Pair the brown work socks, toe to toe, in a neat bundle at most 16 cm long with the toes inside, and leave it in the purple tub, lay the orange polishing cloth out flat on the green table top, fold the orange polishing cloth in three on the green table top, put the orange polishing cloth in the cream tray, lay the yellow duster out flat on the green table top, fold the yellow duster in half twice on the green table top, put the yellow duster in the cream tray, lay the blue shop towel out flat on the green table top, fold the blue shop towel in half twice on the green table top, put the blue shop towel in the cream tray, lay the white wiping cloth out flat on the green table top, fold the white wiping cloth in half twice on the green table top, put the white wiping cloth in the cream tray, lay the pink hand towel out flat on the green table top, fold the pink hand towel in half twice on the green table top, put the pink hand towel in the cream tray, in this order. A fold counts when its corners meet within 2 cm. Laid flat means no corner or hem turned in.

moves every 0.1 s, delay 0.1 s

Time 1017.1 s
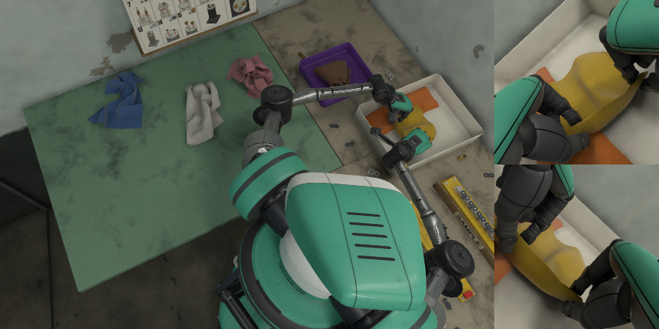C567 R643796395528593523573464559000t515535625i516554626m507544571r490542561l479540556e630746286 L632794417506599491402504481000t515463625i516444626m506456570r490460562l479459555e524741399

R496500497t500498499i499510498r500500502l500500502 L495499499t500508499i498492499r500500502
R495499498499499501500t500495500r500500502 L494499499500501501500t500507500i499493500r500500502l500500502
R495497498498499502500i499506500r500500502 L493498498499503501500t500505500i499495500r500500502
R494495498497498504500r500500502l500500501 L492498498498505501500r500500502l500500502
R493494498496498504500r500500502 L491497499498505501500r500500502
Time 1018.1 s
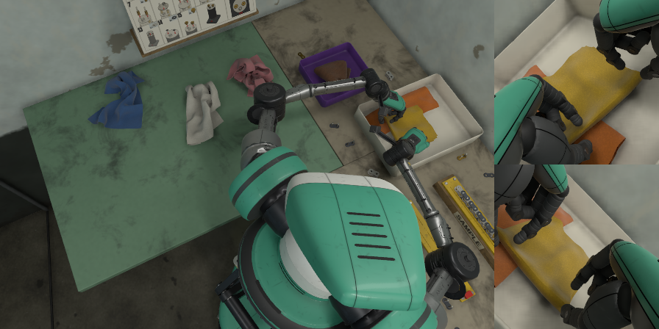C567 R637791392518597516572476565010t515529624i515564625m506544574r490540566l479539560e632744285 L624791416502599487400501493010t515471624i515436625m506457574r490459566l478461559e518739400

R497484493500495500500t500499500 L491484502500504498500
R499483492500494500500t500498500i500502500 L492482505500503497500t500501500
R502483492500494500500e513491488 L494481507500502494500
R503482490501494500500t500498500i499503500 L494481510501502493500t500502500i500498500
R505480487501494499500 L493479512501502493500
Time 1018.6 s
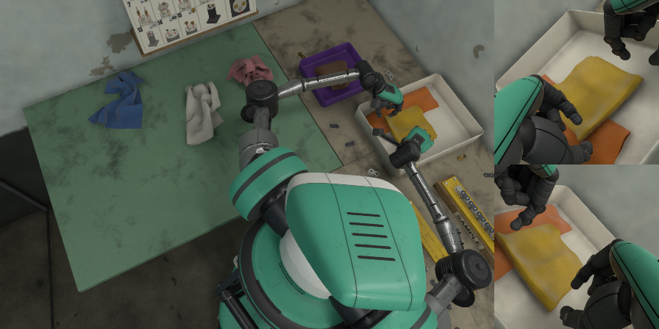C567 R636782388517597519565475572013t515527624i515566625m506544574r490540566l479539560e638741279 L621783419509599488400509498012t515472624i515434625m506457574r490459566l478461559e512737401

R507479483501494499500t501498500i500502500 L492477513501502493500t500502500i499497500
R509478480501494499500t500499500 L491477515501501492500
R511477478501494500500t500498500i500502500 L490477516501501492500t501502500i500498500
R511476476500494500500t500499500e515487470 L489476518501502493500t500502500e488491501
R510481480500495500500 L491479515501502494500
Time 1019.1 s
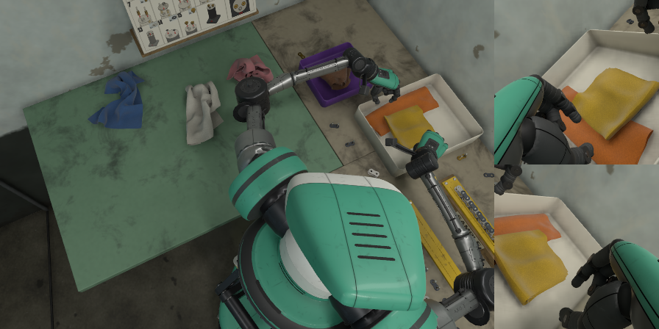C567 R641771378516596522557473578017t515525624i515569625m506544574r490540566l479539560e645737266 L617771426522597489402522501016t515475624i515431625m506457574r490459566l478461559e506734402

R505490489 L495488508
R501498497500499500500
hold
R500500500
R500501502t500503500i500499500 L502501499t500498500i499501500
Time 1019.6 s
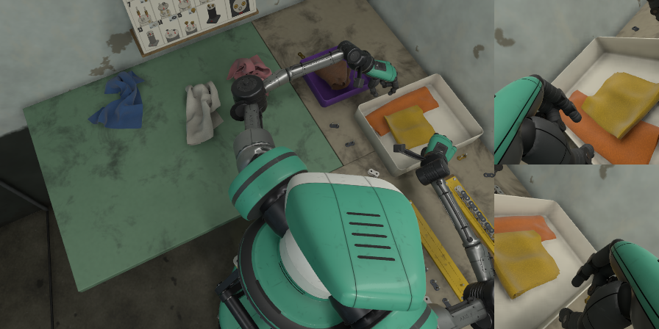C567 R642769375516596523555472579017t515525624i515569625m506544574r490540566l479539560e647735263 L616768429524596490403525502017t515476624i515431625m506457574r490459566l478461559e505733402

R500507513498501502500 L511507493499501503500i500501500
R499514527495502504500t501508498i501494499m500500498r500500498l500501498 L521515488498502506500t501494499i501505499m500500498r500500498l501500499
R499519533494502504500t500504500i500497500m501500500r499500500l500500499 L526520486498503508500t500497500i500503500m500499500r500501500l501500500
R500519532494502504500t499503500i499497500m500500501r500500501 L525520487498503508500t500497501i500505501r500500501
R500518527494503504500t499501501i499498501r500500501l500500501 L521518488499503508500i499502501m500500501r500500501l500500501
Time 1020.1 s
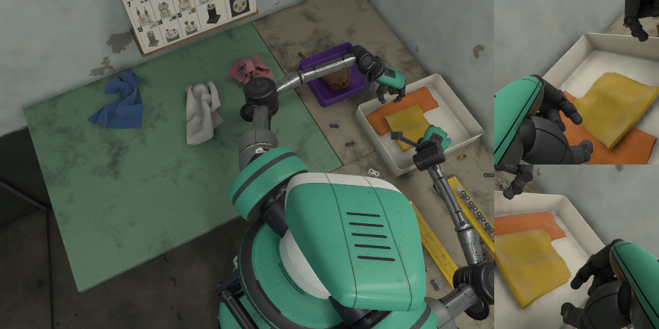C567 R642776387511598515558482579008t515531624i515565625m506544574r490540566l479539559e641736276 L624776424515598486401516505011t515471624i515435625m506456574r490460566l479461559e517736401

R498516522495503505500t500503500i500497500 L517516488499502507500t500497500i500504500
R498516517495503504500t500504500i500496500 L513516490499502507500t500495500i501506500
R499517513495502504500t500504500i500495500 L510517493498502507500t500495500
R498519508t500504500i500496500e490501513 L506517495499502505500t500495500i501505500
R498519505499501501500t500501500 L503516497t500498499
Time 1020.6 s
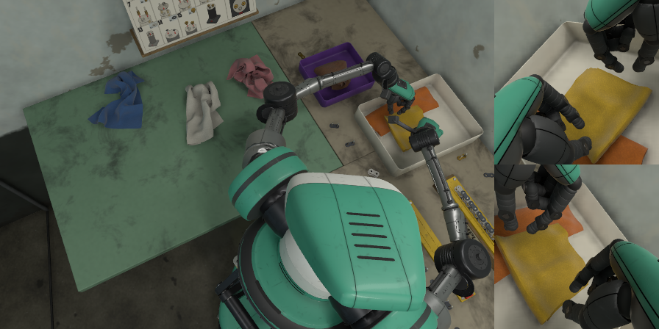C567 R641785395504600506562493578001t515536624i516559625m506544574r490540566l479539560e633736287 L630784419502598483400504509001t515465625i516442626m506457574r490460566l479461560e529737399

R497518503t501504499i501496499m500500499r500500499l500500499 L501516497t500494498i500507498m500500499r500500499l500500499
R497518502t500501500i500498500m501500500r500501500l500499500 L500515497t500499500i500501500m499500500r499500500l500501500
R497516501t500502499i500498499l501500500 L500514497t500496499i500504498m500500499r500500499l500500499
R498514501t500506498i501495498m500500498r500500498l500500499 L500512499t500493498i501507497m500500497r500500497l500500498
R499511500t500499500i500500501m499500500r500499500l500501500 L500510499t500501501i500497501m500500501r500500501l500499500
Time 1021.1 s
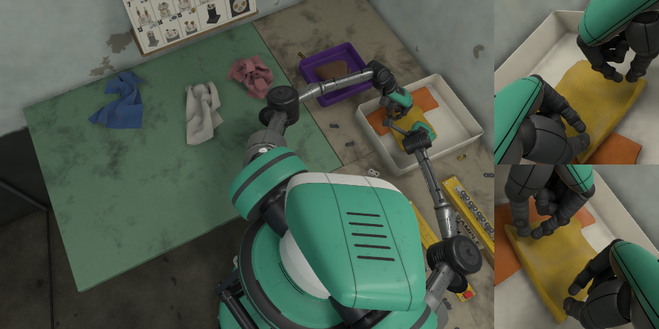C567 R640793396504600506563493578000t515540623i516555624m507544574r490541566l479539559e631739289 L631792418502599483400504509000t515460623i517448624m506456573r490460565l479461558e529740398

R500509500t500502500i500498500m500500499r500500499l500500499 L500509500r500500501l500500501
R500507499t501506498i501494498m500500497r500500497l500500498 L500507499m500500502r500500502
R500505500t500498501i500501500m500500501r500500501l500500501 L500504500
L500502500
Rt499495501m500500502r500500502
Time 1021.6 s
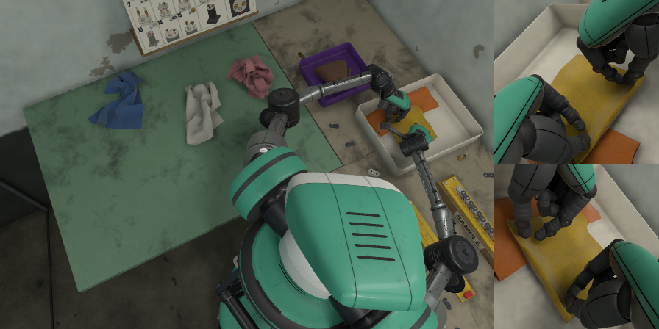C567 R640797396504600506563493578000t516540623i516555625m506544574r490540566l479539559e630741289 L631795418502599483400504509000t515463625i516444626m506457574r490460566l479461559e530742397

R499500498t499496501m500500501 L499500499
R497501497t499496501 L498499499
R496501496t499496501 L497499498
R494501496 L496500497
R494500496t500496501 L495500497
